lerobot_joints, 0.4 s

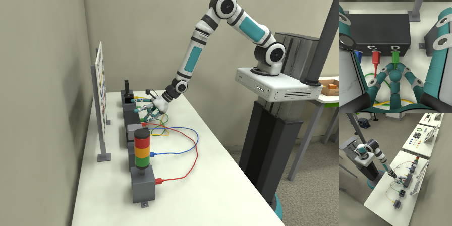R joints 3 50 111 -6 -25 147, 699 -24 51, 70 0 -72, -58 -59 -56, 88, tips 0 -125 122, 111 -36 130, 5 9 147, 12 -17 93, -11 -1 147. Torso joints 795. Base. Camera 838 958 597, -24 -86 -46, -97 24 5
{"j1.pos": 3.1, "j2.pos": 49.7, "j3.pos": 110.9, "j4.pos": -5.9, "j5.pos": -24.7, "j6.pos": 147.0, "grip.pos": 56, "thumb_x.pos": 0.0, "thumb_y.pos": -125.3, "thumb_z.pos": 122.1, "index_x.pos": 111.5, "index_y.pos": -36.5, "index_z.pos": 129.7, "middle_x.pos": 5.3, "middle_y.pos": 9.0, "middle_z.pos": 146.9, "ring_x.pos": 12.1, "ring_y.pos": -17.1, "ring_z.pos": 93.0, "little_x.pos": -10.6, "little_y.pos": -1.1, "little_z.pos": 147.3, "t1.pos": 794.9, "forward.pos": 0.0, "left.pos": 0.0, "turn_left.pos": 0.0}

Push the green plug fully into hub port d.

{"j1.pos": 3.1, "j2.pos": 50.1, "j3.pos": 110.0, "j4.pos": -5.6, "j5.pos": -25.2, "j6.pos": 146.8, "grip.pos": 55, "thumb_x.pos": 0.0, "thumb_y.pos": -125.3, "thumb_z.pos": 122.1, "index_x.pos": 111.7, "index_y.pos": -36.6, "index_z.pos": 129.5, "middle_x.pos": 5.2, "middle_y.pos": -5.5, "middle_z.pos": 139.4, "ring_x.pos": 11.8, "ring_y.pos": -16.6, "ring_z.pos": 93.5, "little_x.pos": 4.0, "little_y.pos": -6.0, "little_z.pos": 140.0, "t1.pos": 795.1, "forward.pos": 0.0, "left.pos": 0.0, "turn_left.pos": 0.0}
